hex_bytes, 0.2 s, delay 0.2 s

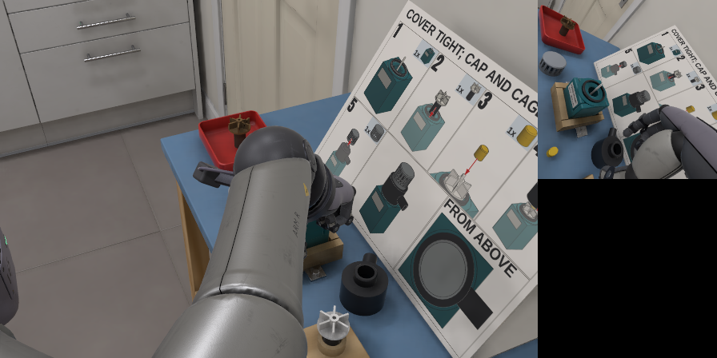R 53 508 489, 0 100 1, 60 -1 80, 29, tips 13 11 104, 12 68 106, 6 37 62, -8 34 55. Base. Camera 649, 0 65 76, 100 0 0

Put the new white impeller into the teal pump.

78F7AF8C38017FE80DA50800800800800800800800800800800800800800800800
